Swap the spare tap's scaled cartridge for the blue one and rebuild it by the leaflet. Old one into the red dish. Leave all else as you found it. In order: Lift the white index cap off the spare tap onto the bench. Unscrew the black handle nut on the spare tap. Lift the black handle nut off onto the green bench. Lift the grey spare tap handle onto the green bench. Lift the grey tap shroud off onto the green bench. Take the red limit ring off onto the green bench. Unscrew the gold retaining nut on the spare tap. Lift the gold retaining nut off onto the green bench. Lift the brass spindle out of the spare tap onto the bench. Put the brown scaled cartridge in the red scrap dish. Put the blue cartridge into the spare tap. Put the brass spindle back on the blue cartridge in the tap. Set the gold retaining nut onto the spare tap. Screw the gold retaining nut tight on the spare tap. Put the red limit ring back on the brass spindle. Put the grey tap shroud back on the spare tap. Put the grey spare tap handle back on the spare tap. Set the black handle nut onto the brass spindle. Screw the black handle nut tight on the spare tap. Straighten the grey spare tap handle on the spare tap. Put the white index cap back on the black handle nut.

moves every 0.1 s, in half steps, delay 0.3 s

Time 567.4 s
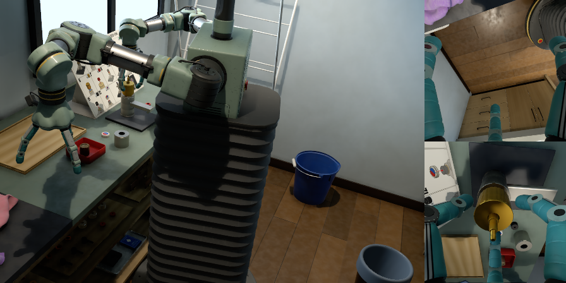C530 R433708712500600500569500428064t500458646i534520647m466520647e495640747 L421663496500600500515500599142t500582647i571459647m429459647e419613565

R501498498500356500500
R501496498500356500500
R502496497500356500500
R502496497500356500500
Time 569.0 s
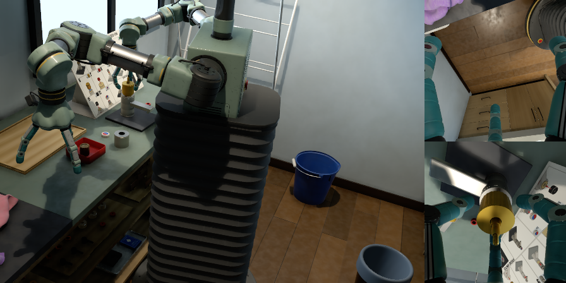C530 R433708713500600500410500543062t500461647i534520647m466520647e492629746 L421662496500600500515500599142t500582647i571459647m429459647e419612565

Rt500505500i496498500m501500500
Rt500505500i496498500
Rt500499500i496498500
R501498498500502500500t500501500i499500500m502499500
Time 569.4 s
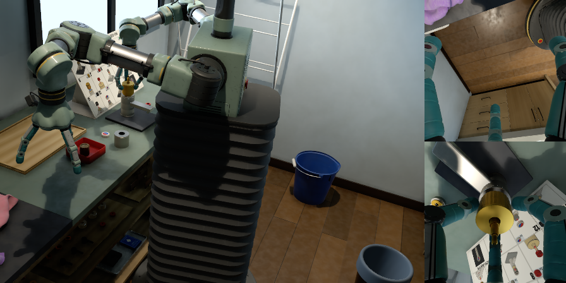C530 R433708713500600500402500521052t500467647i530517647m470517647e492628746 L421663496500600500515500599142t500582647i571459647m429459647e419612565

R500498500500506500500t500515495i483490493m520489493
R500498500500518500500t500529487i468481480m535480481
R500498500500558500500t500537479i458476468m544474468
R500496500502602501500
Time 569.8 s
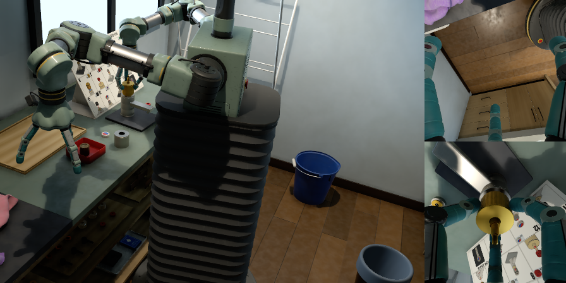C530 R433708713500600500402500521049t500469647i526515647m469518647e492628746 L421663496500600500515500599142t500582647i571459647m429459647e419612565

R500496500502632501500t500535480i459478469m541474470
R501496498502642501500i458479469m540473470
R503496499499642502500e499510502
R503496499499644502500
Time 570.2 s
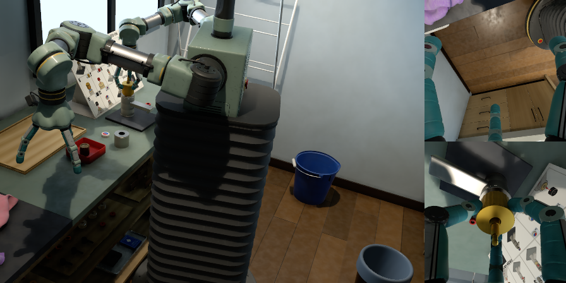C530 R433708713500600500418500558043t500472646i525513646m473518646e492630746 L421663496500600500515500599142t500582647i571459647m429459647e419612565

R504496500500644500500
R505496499500644500500
R505496499500644500500
R506496497500642500500i458479469m540472470
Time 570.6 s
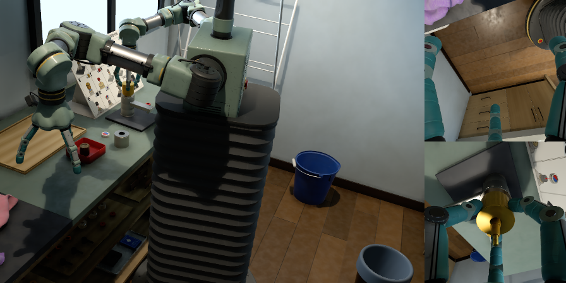C530 R433708713500600500491500600043t500472646i525513646m473518646e493632747 L421663496500600500515500599142t500582647i571459647m429459647e419612565

R506496497500642500500
R506496494498644499500
R506496494498644499500
R507496492498644499500
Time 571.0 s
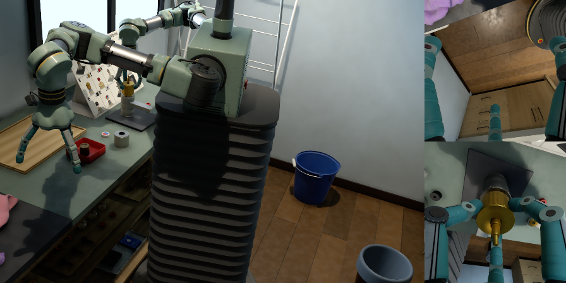C530 R432708713499600500571500571043t500472646i525513646m473518646e494635747 L421663497500600500515500599142t500582647i571459647m429459647e419612565

R507496492500642500500i457480469m539471470e495512497
R505496491500642500500
R503494490500642500500
R503494490498644499500
